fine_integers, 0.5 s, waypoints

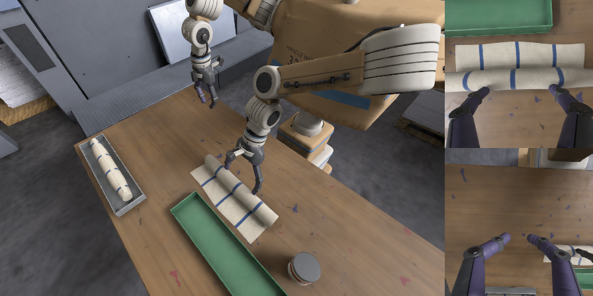R 358 -232 142, 0 0 -100, 0 100 0, 28, tips 0 -23 146, 0 22 146. L 451 35 50, 31 0 -95, 0 -100 0, 104, tips 0 61 146, 0 -60 147. Base. Camera 684 265 596, -38 -51 -77, -75 66 -6
35845,-23213,14190,50,31414,72,2800,0,-2274,14625,0,2185,14638,45078,3535,4951,31036,-38,4865,10446,0,6086,14577,0,-6019,14654,0,0,0

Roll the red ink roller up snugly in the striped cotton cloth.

35785,-23318,14159,51,31418,76,2775,0,-2319,14559,0,2166,14638,47800,3594,5425,31018,-48,4979,10362,0,5989,14676,0,-5998,14696,4,-1,-1
